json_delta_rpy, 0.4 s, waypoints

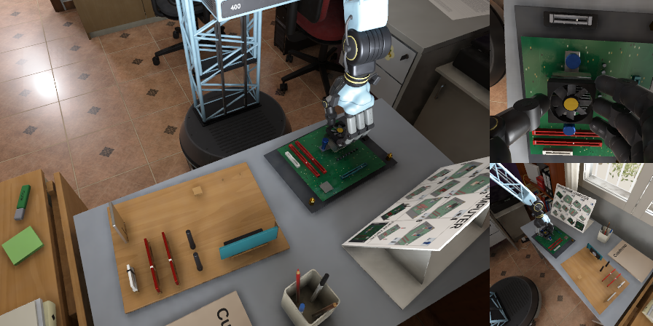R 666 44 834, 1 0 -100, 100 8 1, 52, tips 0 -39 176, 30 36 178, 0 37 178, -30 36 178. Camera 1146 -508 1552, -55 27 -79, 45 89 -1

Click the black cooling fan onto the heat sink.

{"arm": {"position": {"x": 0.2, "y": -0.2, "z": -7.7}, "grip": 0.24, "thumb": {"thumb_x": 0.0, "thumb_y": 24.6, "thumb_z": -6.7}, "index": {"index_x": 0.0, "index_y": -13.4, "index_z": -2.8}, "middle": {"middle_x": 0.0, "middle_y": -13.5, "middle_z": -2.8}, "ring": {"ring_x": 0.0, "ring_y": -13.5, "ring_z": -2.8}}}
